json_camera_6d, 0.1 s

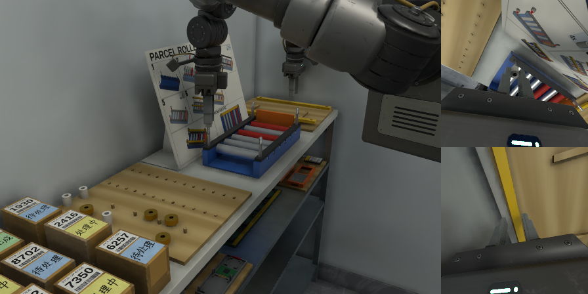R 283 -212 1474, 4 90 44, -50 40 -77, 32. L -29 -73 956, 0 92 38, 13 -38 92, 16. Camera 1247, 0 -92 -38
{"right": {"position": [0.283, -0.212, 1.474], "rotation": [0.865, 0.192, -0.464, -0.501, 0.395, -0.770], "gripper": 0.032}, "left": {"position": [-0.029, -0.073, 0.956], "rotation": [-0.991, -0.047, 0.125, 0.133, -0.379, 0.916], "gripper": 0.016}}

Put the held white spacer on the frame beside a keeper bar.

{"right": {"position": [0.283, -0.212, 1.474], "rotation": [0.864, 0.192, -0.465, -0.502, 0.395, -0.770], "gripper": 0.032}, "left": {"position": [-0.028, -0.071, 0.957], "rotation": [-0.991, -0.047, 0.125, 0.133, -0.379, 0.916], "gripper": 0.008}}
